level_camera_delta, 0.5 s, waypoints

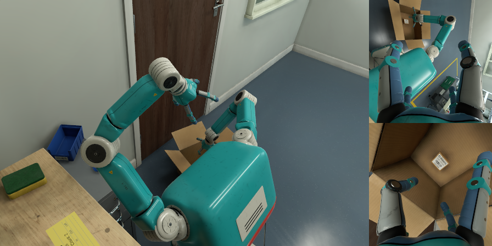R 232 1274 1165, -6 97 24, -84 8 -53, 67, tips 0 -40 123, 96 0 109, 0 40 123, -96 0 108. L 78 530 711, 49 74 46, 3 -54 84, 126, tips 0 73 123, 73 0 123, 0 -73 123, -73 0 123. Camera 1545, 5 66 75, 100 -7 0

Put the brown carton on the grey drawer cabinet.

R507636503500500500499t500500500i500500501m500501500r499500499 L500500500
